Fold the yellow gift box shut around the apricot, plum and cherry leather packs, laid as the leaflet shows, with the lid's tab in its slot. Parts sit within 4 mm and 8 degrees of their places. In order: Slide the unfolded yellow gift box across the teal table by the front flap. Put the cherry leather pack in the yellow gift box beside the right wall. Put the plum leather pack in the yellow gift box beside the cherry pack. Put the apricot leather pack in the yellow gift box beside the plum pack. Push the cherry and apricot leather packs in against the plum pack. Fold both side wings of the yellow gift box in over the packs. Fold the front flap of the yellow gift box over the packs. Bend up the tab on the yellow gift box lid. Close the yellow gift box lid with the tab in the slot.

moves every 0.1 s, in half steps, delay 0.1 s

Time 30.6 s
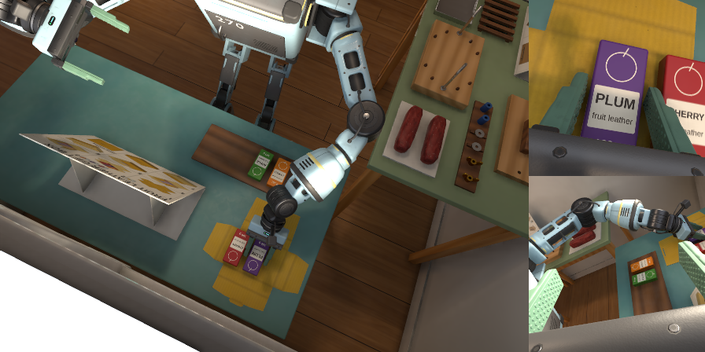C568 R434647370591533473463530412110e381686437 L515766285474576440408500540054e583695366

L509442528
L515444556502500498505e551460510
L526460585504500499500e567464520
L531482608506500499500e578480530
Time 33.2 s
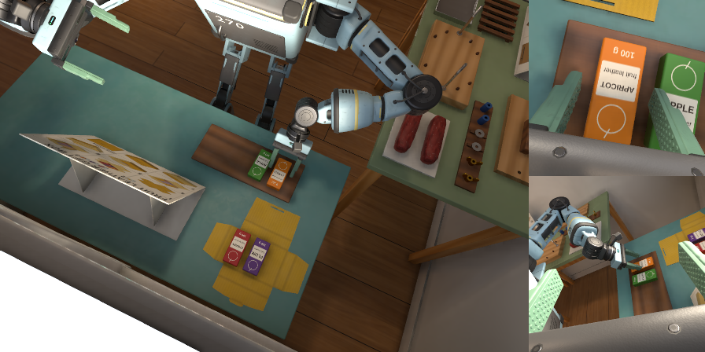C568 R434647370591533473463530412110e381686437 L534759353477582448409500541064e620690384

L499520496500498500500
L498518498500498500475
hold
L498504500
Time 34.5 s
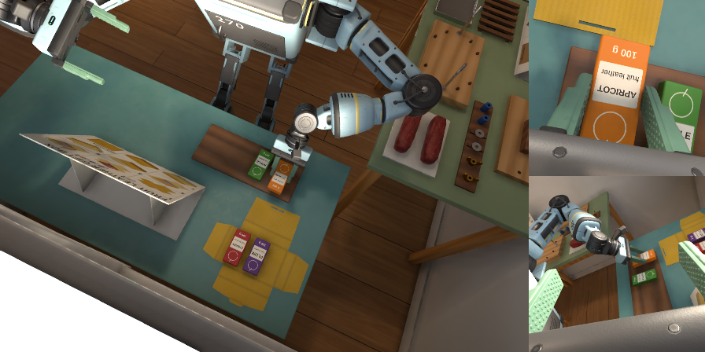C568 R434647370591533473463530412110e381686437 L533754345477583448408500540047e619686383

L495496383
L495500383e463494472
L494498385498498500500e455490469
L495498383e449496467
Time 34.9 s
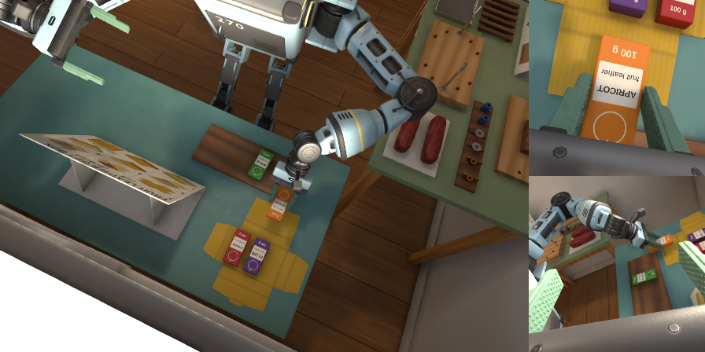C568 R434647370591533473463530412110e381686437 L532753317477583449408500540047e610684376

L495500383e442502466
L495502385e437506467
L495510393e434512471
L496520405
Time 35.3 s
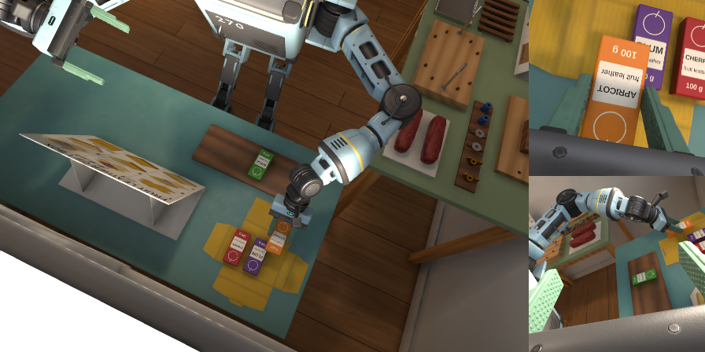C568 R434647370591533473463530412110e381686437 L530753293478583449408500540047e597685369

L498524430
L500524457
L500514482
L501506496498498500500
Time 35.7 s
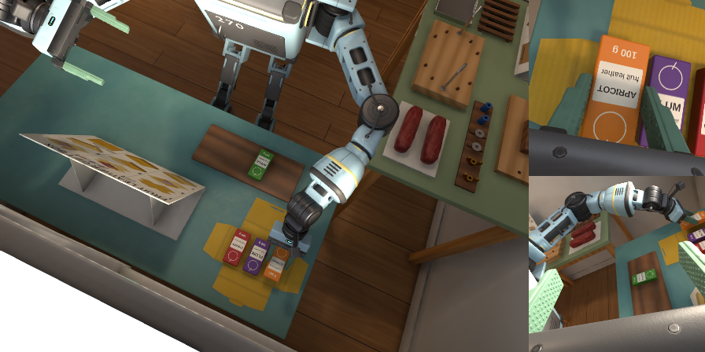C568 R434647370591533473463530412110e381686437 L530758280477583449408499540047e588689366

hold
hold
L500514500
L500528500500502500500
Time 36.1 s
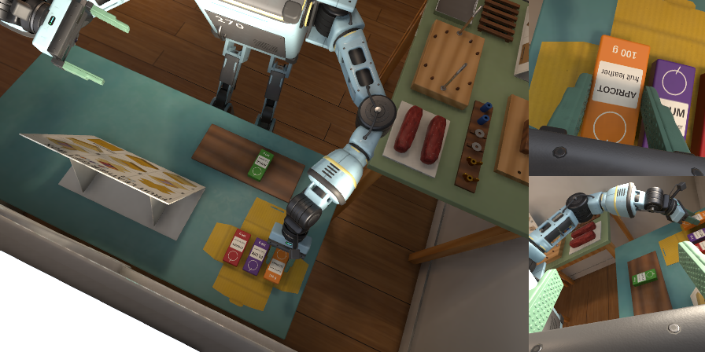C568 R434647370591533473463530412110e381686437 L530758279478582448408500539047e588690366

L498532502
L500526500
L500518500
L500512500500500500515
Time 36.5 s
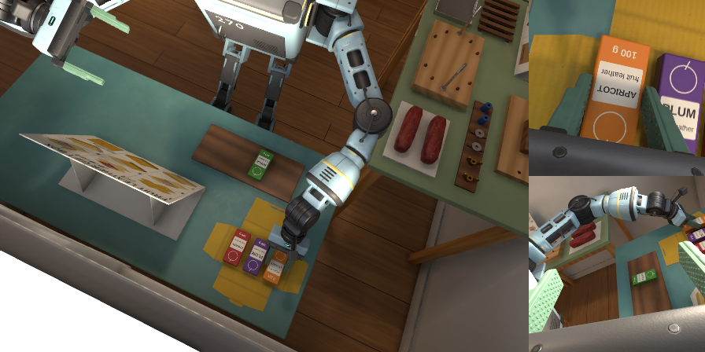C568 R434647370591533473463530412110e381686437 L530764279478582448408500540047e586693366

L500506500500500500507
hold
hold
hold
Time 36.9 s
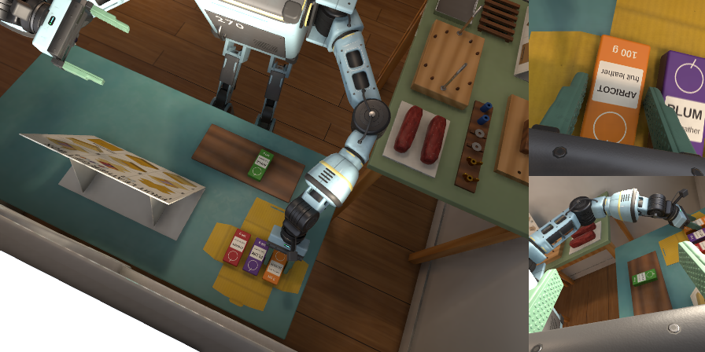C568 R434647370591533473463530412110e381686437 L530766279477582448408500540054e586694366

hold
L500482502
L502462500
L511442494
L523434498500498500487
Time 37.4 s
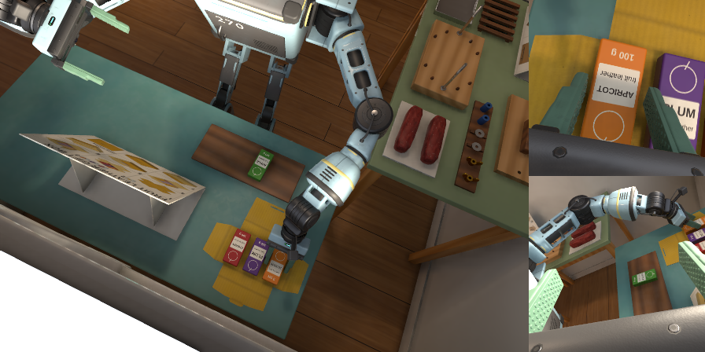C568 R434647370591533473463530412110e381686437 L530761279477582448408500540054e588690366

L530436522498496502500
L534450554496492501469e574462527
L528474585494488501500e579470534
L514492603493486503482e572486537
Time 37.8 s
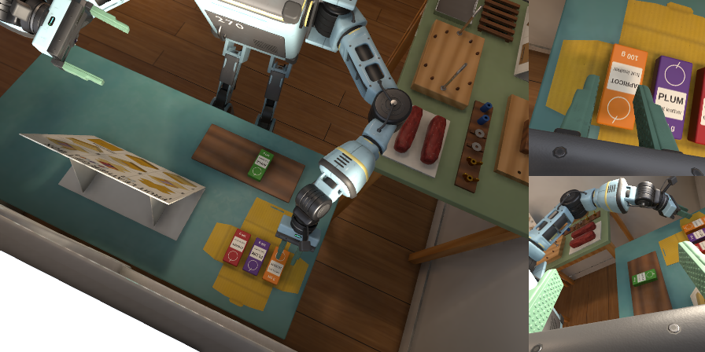C568 R434647370591533473463530412110e381686437 L536749284479581446407500536027e598684370

L508500604493488503500
L506502591495488503492
L504504570497490504500
L503502547498494502500
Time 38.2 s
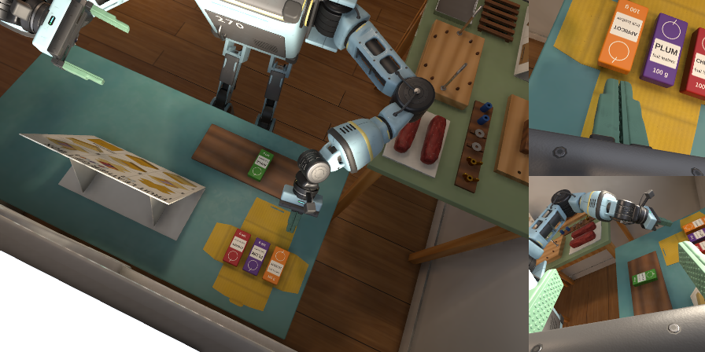C568 R434647370591533473463530412110e381686437 L539747307484578439403500526000e613684378

L501502525
L498502508500500500500
hold
hold
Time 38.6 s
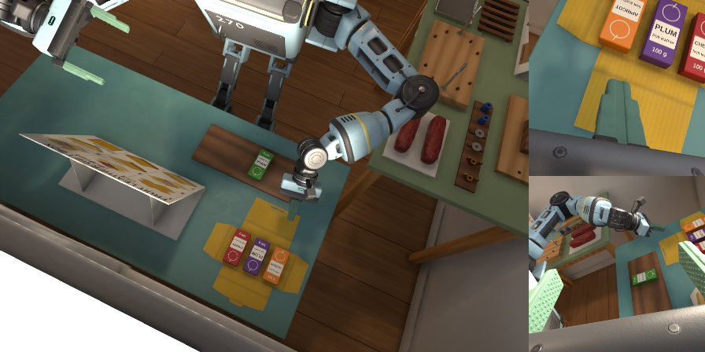C568 R434647370591533473463530412110e381686437 L539748311484577438403500525000e615684379

hold
B502504498
B505510495
B509517491
B512523487
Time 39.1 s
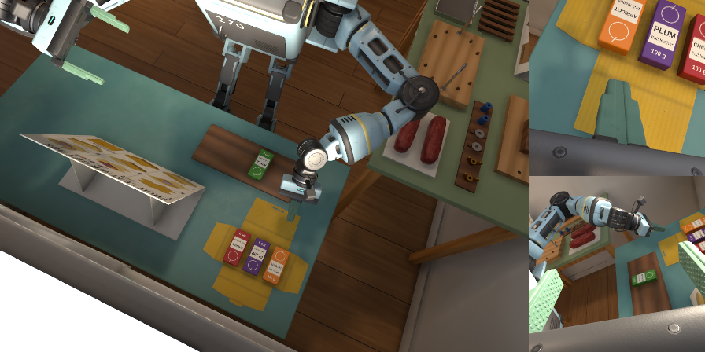C568 R435647369590533472462530412110e384686436 L539747309484577438403500526000e616684375

B514528485
B516531483
B517533482
B518534481
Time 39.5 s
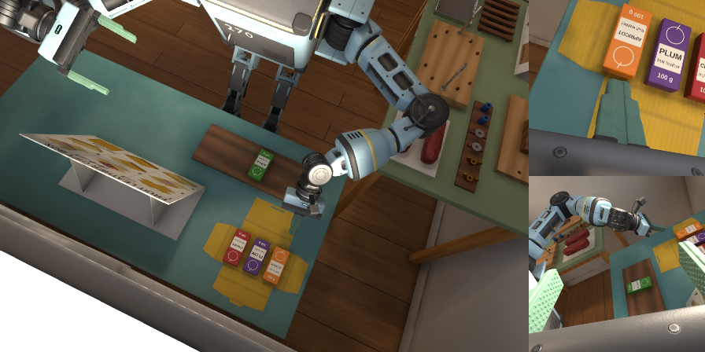C568 R439647362589533468458530414110e391686431 L540747298481577439405500530000e620684359

B518533482
B516530483
B514526485
B511521488
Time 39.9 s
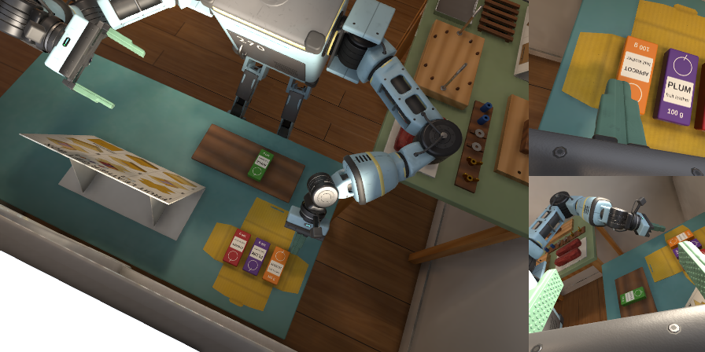C568 R443647354587533463454530417110e399686426 L541748284477577440406500535000e624684342

B508515492
B504508496
hold
B500501499
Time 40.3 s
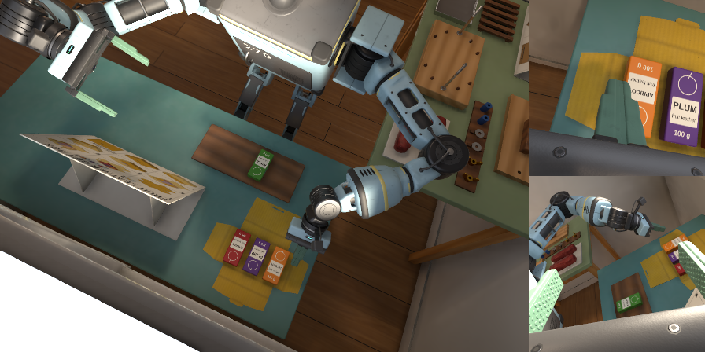C568 R445647351586533462452530418110e401686425 L541748279476577441407500537000e625684337

hold
B501502499
B502504498
B503505497
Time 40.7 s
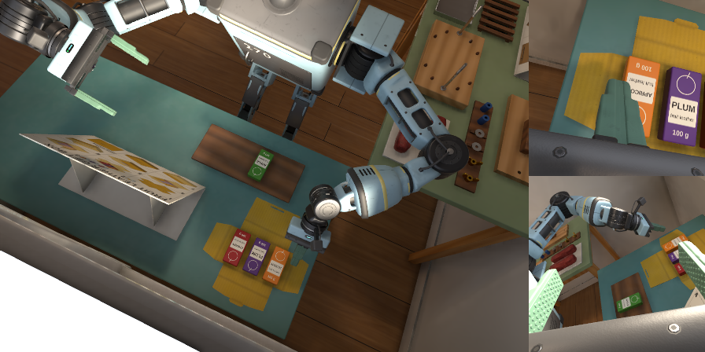C568 R445647351586533461452530418110e402686424 L541748279476577441407500537000e625684335

B503505497
B503506497
B503506497
B503507497
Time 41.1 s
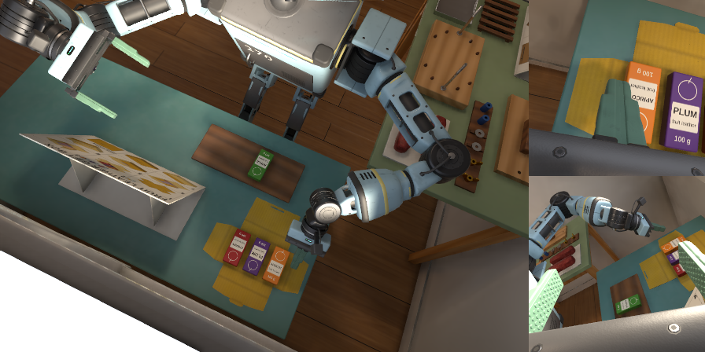C568 R445647350586533460451530418110e403686423 L541748277476577441408500538000e625684332

B503507496
B504508495
B505508495
B505509496
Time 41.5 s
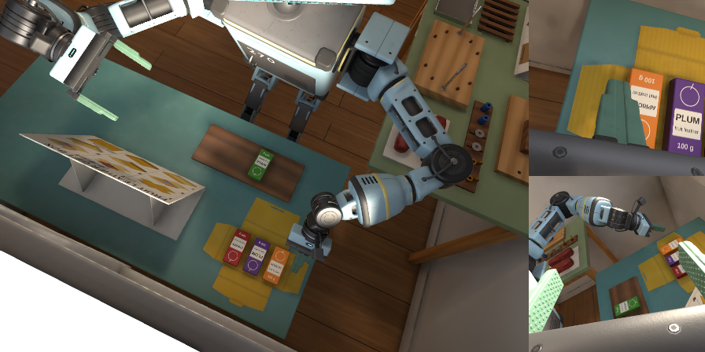C568 R446647348585533459450530419110e405686422 L541747274475577441408500539000e626684328

B504509495
B504509495
B505509495
B505510495
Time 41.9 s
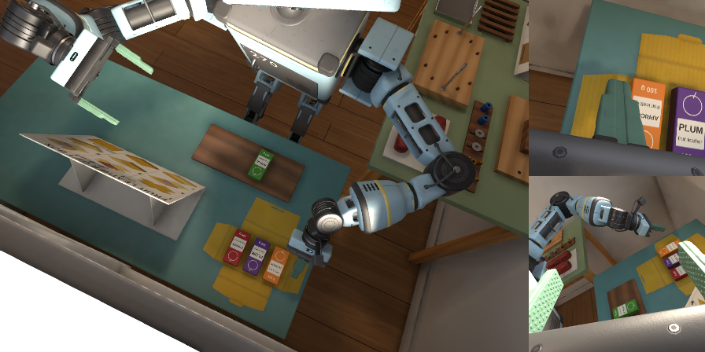C568 R447647346585533458449530419110e407686420 L541747270474577441409500541000e627684323

B505510495
B505510495
B505509495
B505509494
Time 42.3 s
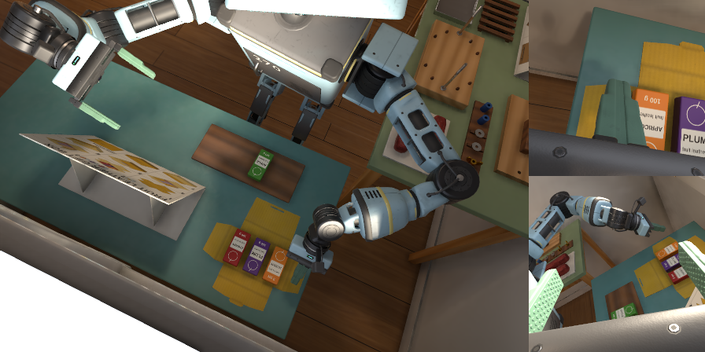C568 R448647343584533457447530420110e409686419 L541748266473577442409500542000e627684318

B505509495
B504509495
B504509496
B504508496
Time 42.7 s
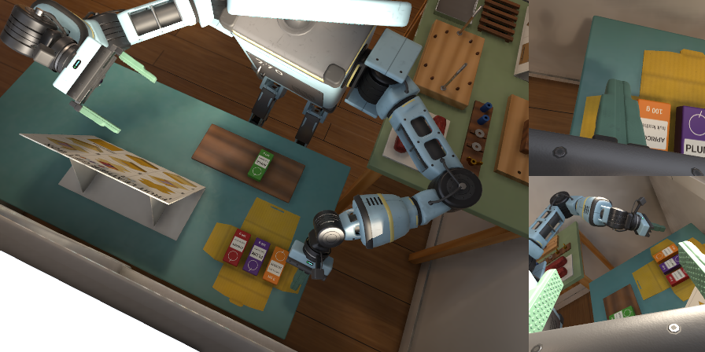C568 R449647341583533456446530421110e411686417 L540748262472577442410500544000e628684313

B504507496
B503506496
B503506496
B503506497
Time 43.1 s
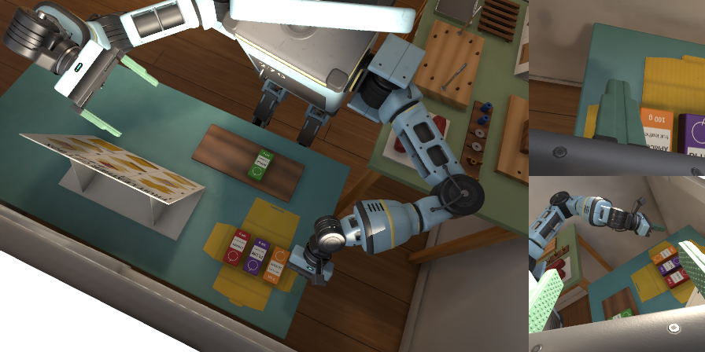C568 R450647339583533455445530422110e412686416 L540748260471577443411500545000e628684309

B503505497
B502504498
B501503498
B501502499
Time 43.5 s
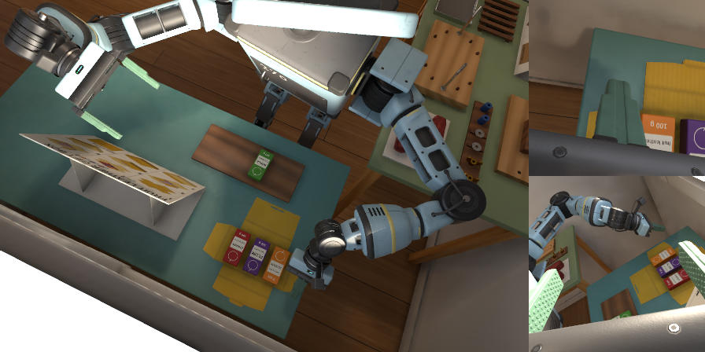C568 R450647338582533454445530422110e413686415 L540748258471577443411500545000e628684307

hold
B501501500
hold
hold
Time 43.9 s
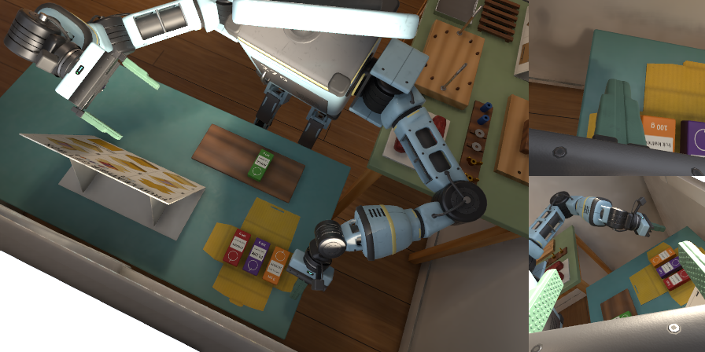C568 R450647337582533454445530422110e414686415 L539748257471577443411500545000e628684306

hold
hold
hold
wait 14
R500504500 L500504500e504518502
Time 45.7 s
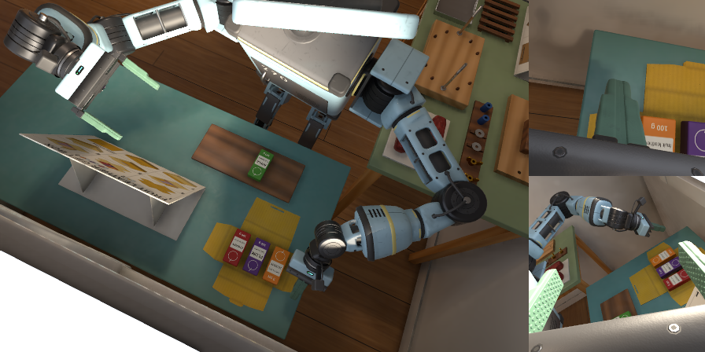C568 R450647337582533454445530422110e414686415 L540748257471577443411500545000e628684306

R498520498e498520498 L498520502e508568506
R498538496502500500500e496540496 L500540502e510614510
R498546496e496550494 L502548498e508628514
R500542500e496548496 L502540496e504622516
